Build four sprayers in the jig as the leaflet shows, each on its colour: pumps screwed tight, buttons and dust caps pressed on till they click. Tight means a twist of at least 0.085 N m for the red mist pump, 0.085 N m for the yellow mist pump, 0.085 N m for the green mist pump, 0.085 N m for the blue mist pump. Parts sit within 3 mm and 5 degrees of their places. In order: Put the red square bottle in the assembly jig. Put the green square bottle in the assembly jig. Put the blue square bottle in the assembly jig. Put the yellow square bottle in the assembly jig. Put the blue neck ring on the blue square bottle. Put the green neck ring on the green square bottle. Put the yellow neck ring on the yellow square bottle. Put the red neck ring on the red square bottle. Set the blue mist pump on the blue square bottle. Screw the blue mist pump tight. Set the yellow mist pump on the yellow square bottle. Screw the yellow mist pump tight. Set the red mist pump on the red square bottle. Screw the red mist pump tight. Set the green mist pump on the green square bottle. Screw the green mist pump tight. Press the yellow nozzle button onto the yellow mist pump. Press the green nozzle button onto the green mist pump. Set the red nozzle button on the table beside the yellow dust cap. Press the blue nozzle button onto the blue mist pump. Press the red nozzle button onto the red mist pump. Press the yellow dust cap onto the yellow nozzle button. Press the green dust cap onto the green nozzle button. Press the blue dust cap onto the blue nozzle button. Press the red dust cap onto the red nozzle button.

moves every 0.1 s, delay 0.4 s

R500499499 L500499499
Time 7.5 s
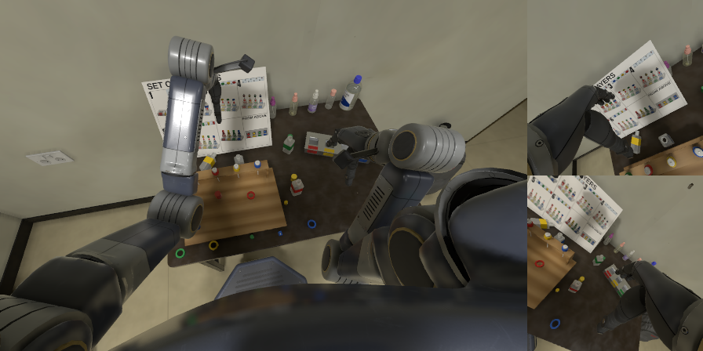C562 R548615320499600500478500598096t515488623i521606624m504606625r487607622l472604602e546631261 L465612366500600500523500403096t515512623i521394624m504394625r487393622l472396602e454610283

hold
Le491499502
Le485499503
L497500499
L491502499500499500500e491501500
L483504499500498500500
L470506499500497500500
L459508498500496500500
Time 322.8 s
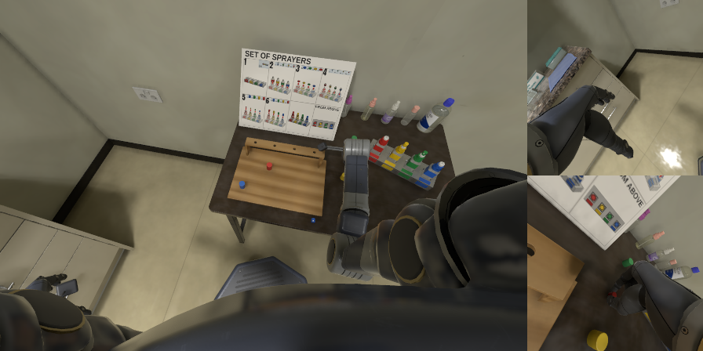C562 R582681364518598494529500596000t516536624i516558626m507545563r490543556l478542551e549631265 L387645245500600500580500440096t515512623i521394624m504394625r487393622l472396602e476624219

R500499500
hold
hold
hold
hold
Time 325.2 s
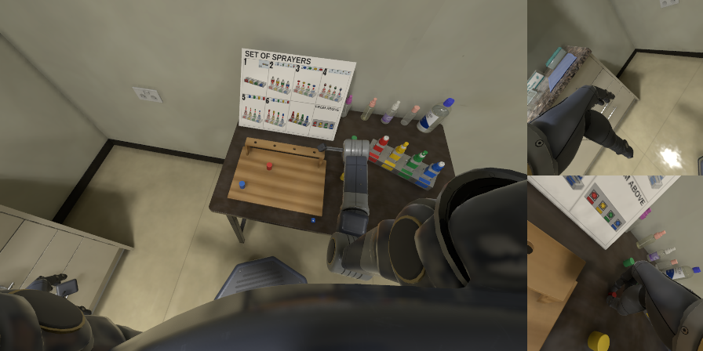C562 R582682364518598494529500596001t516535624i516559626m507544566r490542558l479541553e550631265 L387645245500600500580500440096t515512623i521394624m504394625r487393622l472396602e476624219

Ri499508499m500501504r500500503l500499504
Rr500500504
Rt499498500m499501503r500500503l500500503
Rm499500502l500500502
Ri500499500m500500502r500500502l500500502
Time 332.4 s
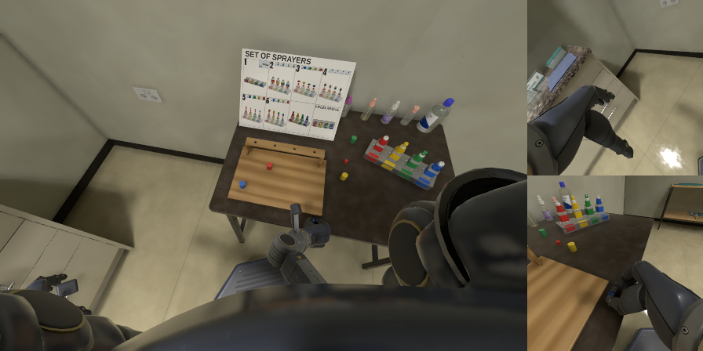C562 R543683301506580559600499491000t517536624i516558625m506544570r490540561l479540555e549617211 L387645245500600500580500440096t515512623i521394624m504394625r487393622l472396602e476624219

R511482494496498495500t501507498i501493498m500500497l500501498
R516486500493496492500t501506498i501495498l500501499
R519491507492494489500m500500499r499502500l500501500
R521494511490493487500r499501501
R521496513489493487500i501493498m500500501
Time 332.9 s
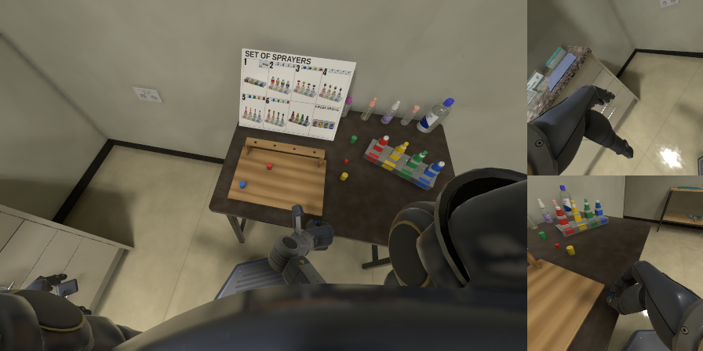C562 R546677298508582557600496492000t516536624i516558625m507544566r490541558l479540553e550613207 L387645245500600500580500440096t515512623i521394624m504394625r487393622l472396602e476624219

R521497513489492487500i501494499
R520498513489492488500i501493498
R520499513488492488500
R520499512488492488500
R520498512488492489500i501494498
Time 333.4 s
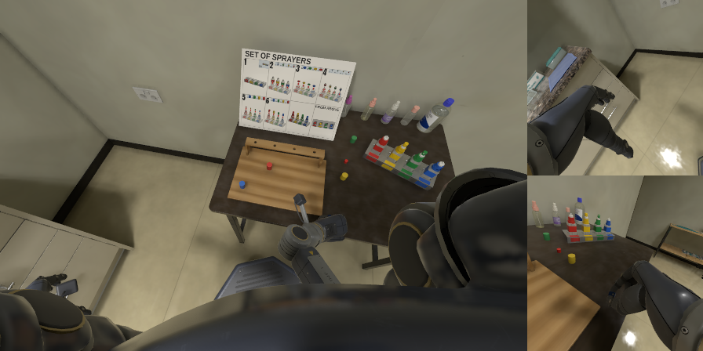C562 R558674303521588542596473509001t516536624i516559625m507544565r490542558l478541553e550616210 L387645245500600500580500440096t515512623i521394624m504394625r487393622l472396602e476624219

R521498512488492490500t501506498
R521499513487492490500
R520499513486492490500t501507498
R520499514487492490500t501506498
R521500514487493491500t501507498
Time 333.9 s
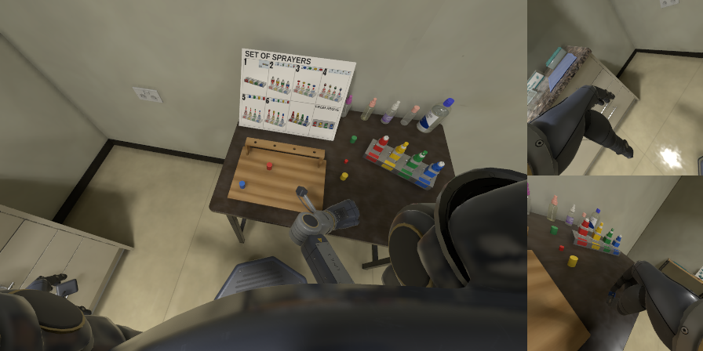C562 R569673310535590526585458532001t516536624i516558625m507544565r490542558l478541553e551620215 L387645245500600500580500440096t515512623i521394624m504394625r487393622l472396602e476624219

R521500513486493491500t501506499
R520499512485492492500
R520499512485492492500t501507498
R521499512485492492500
R521499512485493493500t501508498i501492498
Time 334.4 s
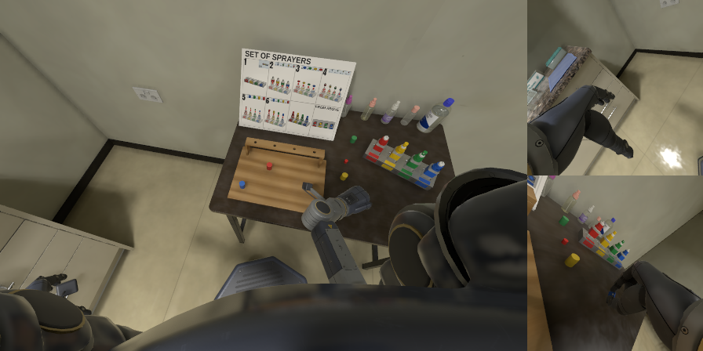C562 R581673317549587508570455555001t517535624i516558625m507544565r490542558l478541553e550624222 L387645245500600500580500440096t515512623i521394624m504394625r487393622l472396602e476624219

R521499512485493493500t501506498i501493498
R521500513484493493500t501508498i501492498m500500499r500500499
R520501513484494494500t501506498i501493498
R519503512484494495500i500494498
R520503512484494495500
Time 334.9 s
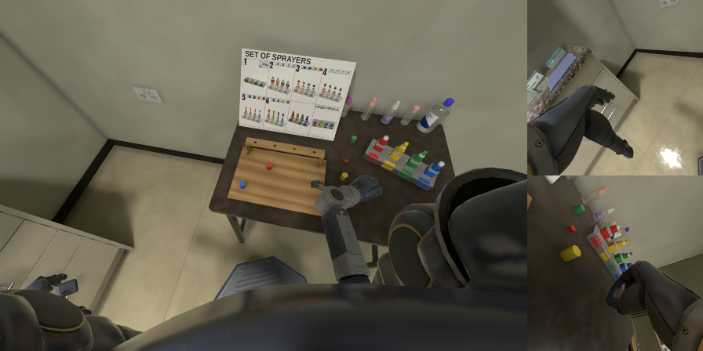C562 R593672323561578491555466576001t517536625i516558626m507544565r490542558l478541553e549627230 L387645245500600500580500440096t515512623i521394624m504394625r487393622l472396602e476624219

R520504512484494495500t501507498i501493498m500500501
R520507512484495495500t500507498
R518511510486496496500t500508498i501492498
R516515508490497497500t500507498i501493498
R510515505495498499500t500508498i501492497m500500499
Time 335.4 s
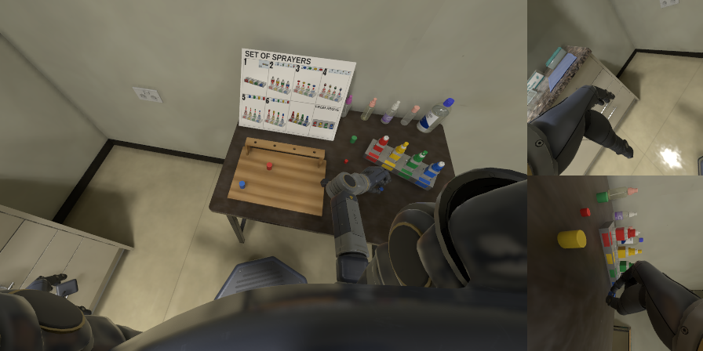C562 R605674330571566475543487589001t517536624i516558625m507544565r490542558l478541553e548630243 L387645245500600500580500440096t515512623i521394624m504394625r487393622l472396602e476624219

R504512501t500506498i501493498
R501506499i501494498
Rm500500501r500500501
hold
hold
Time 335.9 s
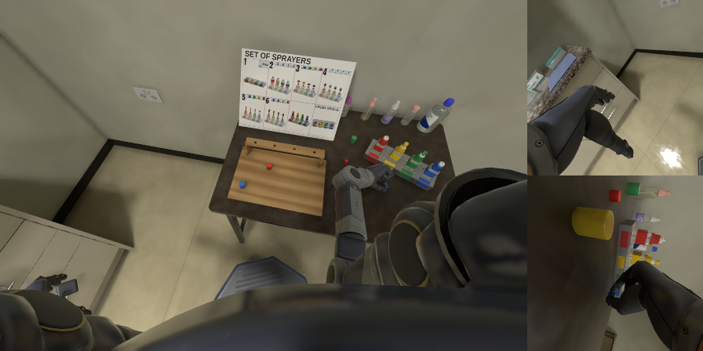C562 R612681334575558468539501592001t517535625i516558625m507544565r490542558l478541553e547631252 L387645245500600500580500440096t515512623i521394624m504394625r487393622l472396602e475624219

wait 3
R499500500
R499502500
R500503500
R500503499
R500503499
R500504499
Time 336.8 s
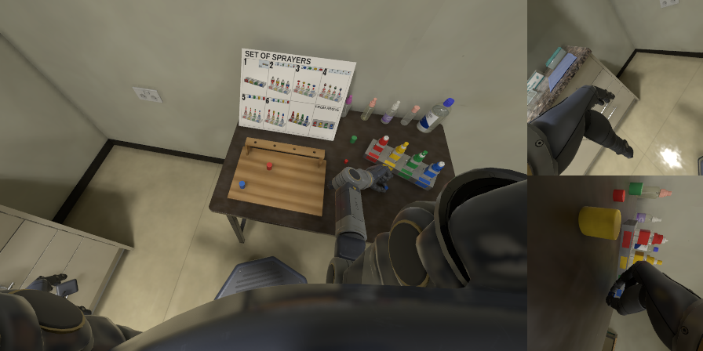C562 R612681334575558469538500592001t517535624i516558626m507544566r490542558l478541553e547631252 L387645245500600500580500440096t515512623i521394624m504394625r487393622l472396602e476624219

R500503499
R500499499t502507498
Rt503507498i501493497
Rm500500499r500501499
Ri501493498
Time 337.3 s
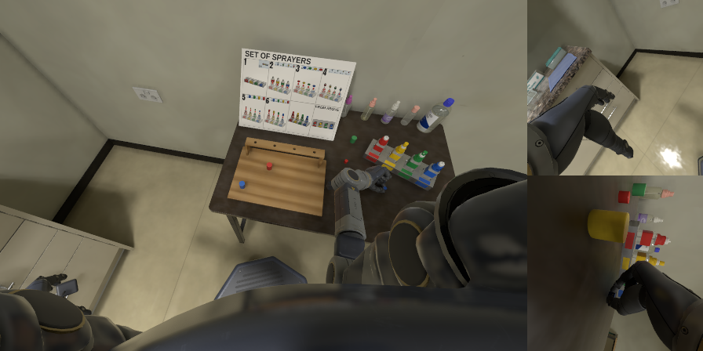C562 R612683334575558469538500592001t515535624i516558626m507544566r490542558l478541553e547631252 L387645245500600500580500440096t515512623i521394624m504394625r487393622l472396602e476624219

hold
hold
Rt501505499i501495499
Rt500502499i500498499
Rt500499500i500501500
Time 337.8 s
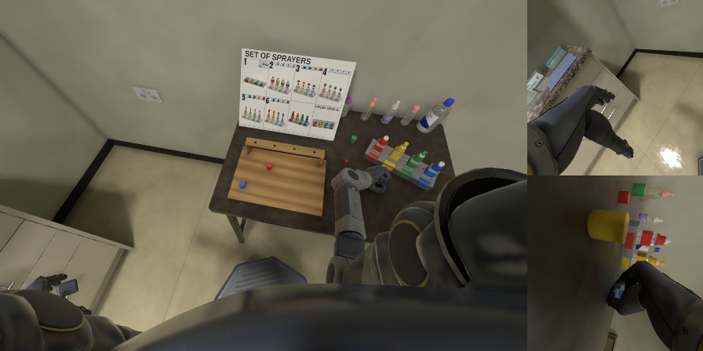C562 R612683334575558469538500592001t517536624i516558625m507544565r490543558l478541553e547631252 L387645245500600500580500440096t515512623i521394624m504394625r487393622l472396602e476624219

Rt500498500i500502500
Rt500496500i499503500
Rt500495500i499504500
Rt500490500i500508500m500499503r500498503l500500502
Rt500493500i500507500m500498504r500498504
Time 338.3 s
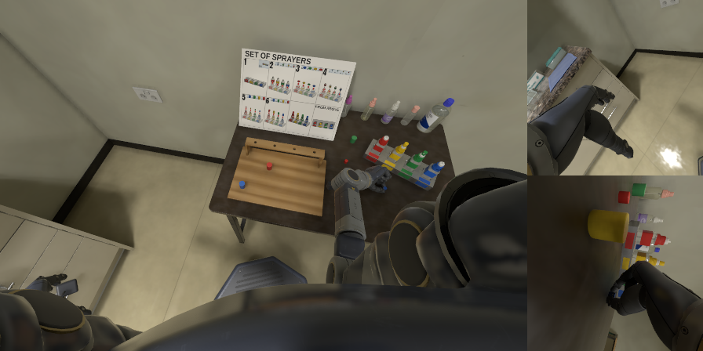C562 R612683334575558469538500592002t516535624i516559626m507544565r490543558l478541553e547631252 L387645245500600500580500440096t515512623i521394624m504394625r487393622l472396602e476624219

Rt499495500m500497505r500500504l500498505
Rm499500506r500500504
Rl501499504
hold
R499499500m500501502r500500502
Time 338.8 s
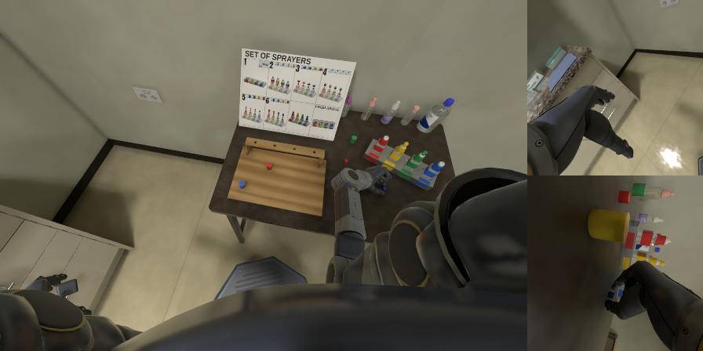C562 R612683334575558469538500592015t516526624i516567626m507543568r490541561l478541554e547631252 L387645245500600500580500440096t515512623i521394624m504394625r487393622l472396602e476624219

R495495502l500500501
R491492503
R489490504r500499501
R489491504501500502500
R492492503503500507500
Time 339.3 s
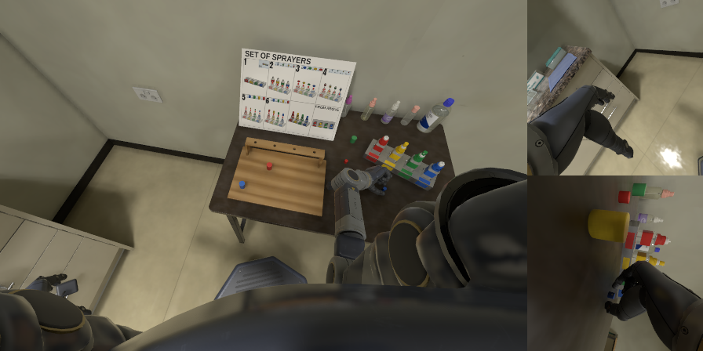C562 R611683334575558469538500592016t515525624i515569626m506543573r490541565l479539559e547631252 L387645245500600500580500440096t515512623i521394624m504394625r487393622l472396602e476624219

R496494500505501511500
R499494500507502513500
R500495499508502515500
R501497498509501517500
R501497499509501517500
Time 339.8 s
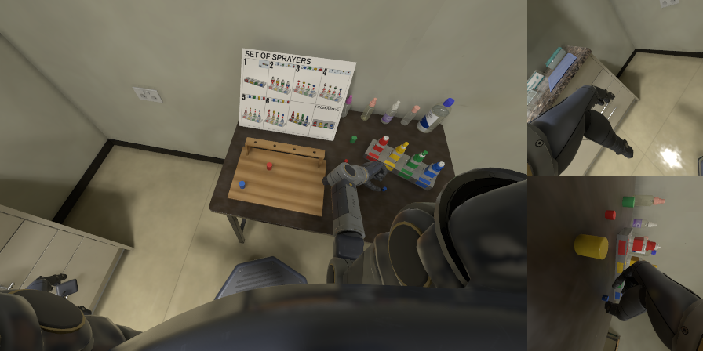C562 R606678336571564471539500592017t515524624i515569626m506543574r490540566l478539560e548631251 L387645245500600500580500440096t515512623i521394624m504394625r487393622l472396602e476624219

R501497499508502516500
R502498499508502517500
R503498498508502517500
R502498499508502517500
R502499499508502517500
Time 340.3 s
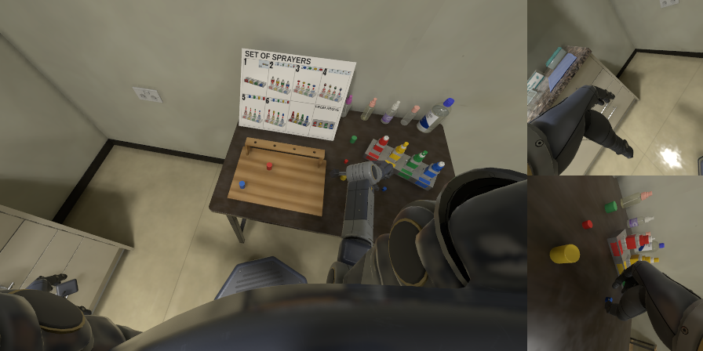C562 R605677337547586480542498591017t515524624i515569626m506543574r490540566l478539560e546631249 L387645245500600500580500440096t515512623i521394624m504394625r487393622l472396602e476624219

R502498498508502516500
R502498498507502514500
R502499498505501512500
R501500499504501508500
R500499499502501505500
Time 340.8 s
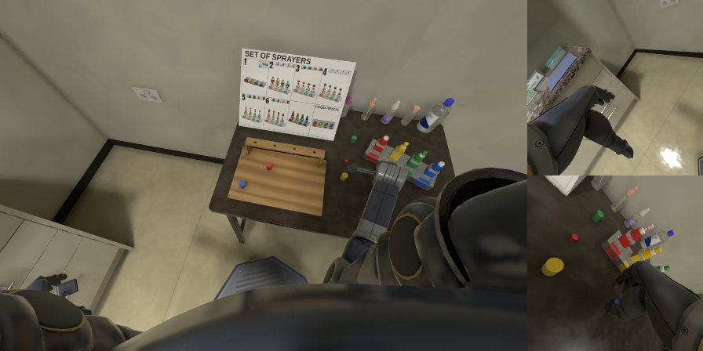C562 R605677337516598493546499589017t515524624i515569626m506543574r490540566l478539560e546631251 L387645245500600500580500440096t515512623i521394624m504394625r487393622l472396602e476624219

R500499499501500502500
hold
hold
hold
hold
